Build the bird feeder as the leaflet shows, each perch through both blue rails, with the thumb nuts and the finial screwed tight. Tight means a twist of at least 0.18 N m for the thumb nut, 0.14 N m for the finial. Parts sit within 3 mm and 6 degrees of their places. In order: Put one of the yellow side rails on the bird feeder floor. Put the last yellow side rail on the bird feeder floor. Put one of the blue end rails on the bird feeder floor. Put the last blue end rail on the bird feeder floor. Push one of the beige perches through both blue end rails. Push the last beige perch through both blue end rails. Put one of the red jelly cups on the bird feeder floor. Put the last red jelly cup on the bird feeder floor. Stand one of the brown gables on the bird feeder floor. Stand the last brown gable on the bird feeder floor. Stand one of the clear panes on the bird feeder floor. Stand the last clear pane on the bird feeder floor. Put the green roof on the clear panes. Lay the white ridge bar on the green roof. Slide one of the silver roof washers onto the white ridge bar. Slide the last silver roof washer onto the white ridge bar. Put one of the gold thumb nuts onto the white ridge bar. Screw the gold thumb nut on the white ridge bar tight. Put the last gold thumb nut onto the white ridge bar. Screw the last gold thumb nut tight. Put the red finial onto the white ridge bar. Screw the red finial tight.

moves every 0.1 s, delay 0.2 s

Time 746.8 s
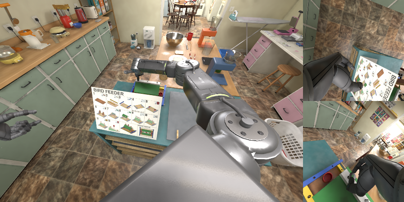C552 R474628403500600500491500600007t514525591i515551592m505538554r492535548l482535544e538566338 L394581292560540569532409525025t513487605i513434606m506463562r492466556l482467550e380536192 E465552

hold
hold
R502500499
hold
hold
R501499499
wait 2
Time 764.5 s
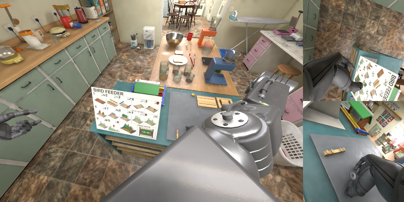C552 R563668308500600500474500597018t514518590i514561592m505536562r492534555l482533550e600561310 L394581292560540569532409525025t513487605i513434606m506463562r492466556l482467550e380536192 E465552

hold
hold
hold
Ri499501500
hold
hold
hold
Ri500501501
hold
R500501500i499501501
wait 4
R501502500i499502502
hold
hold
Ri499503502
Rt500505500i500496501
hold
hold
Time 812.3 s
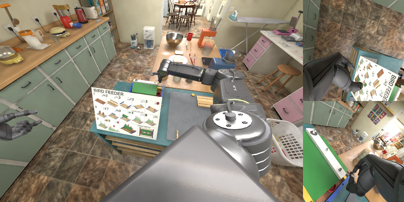C552 R513625396500600500491500600007t515525590i515552592m506536557r492535550l482534546e578570328 L394581292560540569532409525025t513487605i513434606m506463562r492466556l482467550e380536192 E465552

R489504500
R491507500
R495506500
R496505500
hold
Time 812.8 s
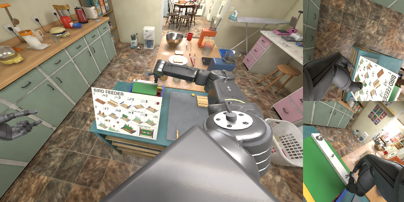C552 R507627397500600500491500600007t515525590i515552592m506536557r492535550l482534546e572572330 L394581292560540569532409525025t513487605i513434606m506463562r492466556l482467550e380536192 E465552

R500501499
hold
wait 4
R500500499
R500501499
R501501499
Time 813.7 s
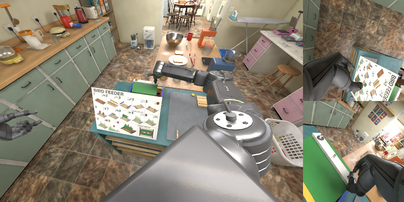C552 R506628397500600500491500600007t515525590i515552592m506536557r492535550l482534546e571573330 L394581292560540569532409525025t513487605i513434606m506463562r492466556l482467550e380536192 E465552

R501501499
hold
R501500499
hold
hold
hold
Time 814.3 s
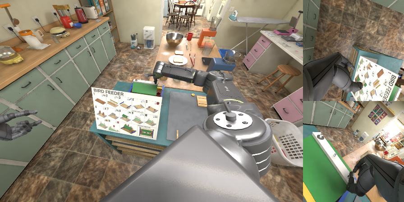C552 R507629397500600500491500600007t515525590i515552592m506536557r492535550l482534546e571574330 L394581292560540569532409525025t513487605i513434606m506463562r492466556l482467550e380536192 E465552

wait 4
R501500499
hold
R501501499
R501501499
hold
R500501499
hold
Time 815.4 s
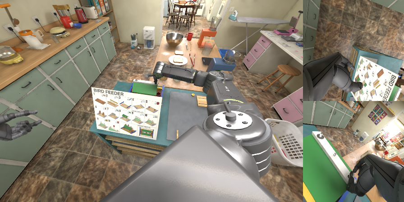C552 R507630397500600500491500600007t515525590i515552592m506536557r492535550l482534546e571574330 L394581292560540569532409525025t513487605i513434606m506463562r492466556l482467550e380536192 E465552

R501501499
R501500499
hold
hold
hold
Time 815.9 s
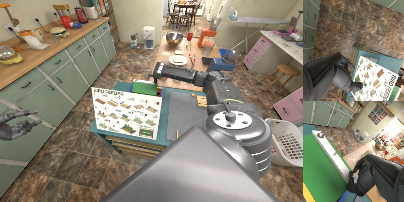C552 R507630397500600500491500600006t515525590i515551591m506536557r492535550l482534546e571574330 L394581292560540569532409525025t513487605i513434606m506463562r492466556l482467550e380536192 E465552

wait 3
R500500499
hold
R500501499
R500502499
R500503499
hold
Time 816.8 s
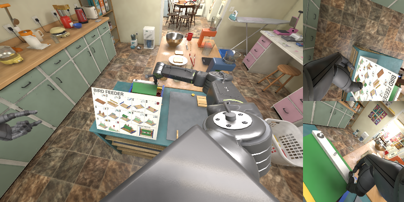C552 R507630397500600500491500600006t515525590i515551591m506536557r492535550l482534546e571574330 L394581292560540569532409525025t513487605i513434606m506463562r492466556l482467550e380536192 E465552

R501502499
R501502499
R501502499
R500502499
hold
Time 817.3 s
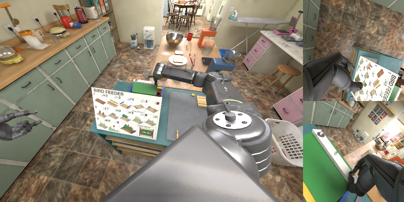C552 R507632397500600500491500600006t515525590i515551591m506536557r492535550l482534546e570575330 L394581292560540569532409525025t513487605i513434606m506463562r492466556l482467550e380536192 E465552

hold
R500500499
hold
Rt500501500i500499500
Rt500499500i500501500
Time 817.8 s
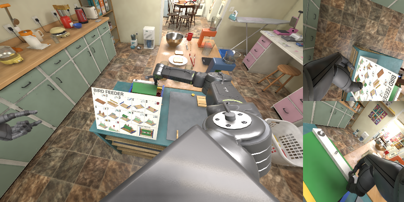C552 R507632397500600500491500600006t515525590i515551591m506536557r492535550l482534546e570575330 L394581292560540569532409525025t513487605i513434606m506463562r492466556l482467550e380536192 E465552

Rt500498500i500502500
Rt500497500i500503500
Rt499495500i499506500m500500501r500500501l500500501
Rt499495500i499508500m500500503r500500502
Rm500500504l500500502
